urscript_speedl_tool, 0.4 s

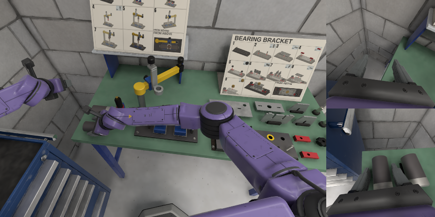R -312 608 365, -71 67 23, 12 -21 97, 60. L -437 464 481, -21 62 76, 96 0 27, 70. Base. Head -11 52. Camera 643, 0 79 61, 100 0 0

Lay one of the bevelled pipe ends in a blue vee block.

speedl(in_tool([0.019, 0.006, -0.017, 0.00, 0.00, 0.00]), a=5) # right
rq_move(153) # right
speedl(in_tool([0.000, 0.000, 0.000, 0.00, 0.00, 0.00]), a=5) # left
rq_move(65) # left
set_base([0.000, 0.000, 0.000])
set_head([0.00, 0.00])
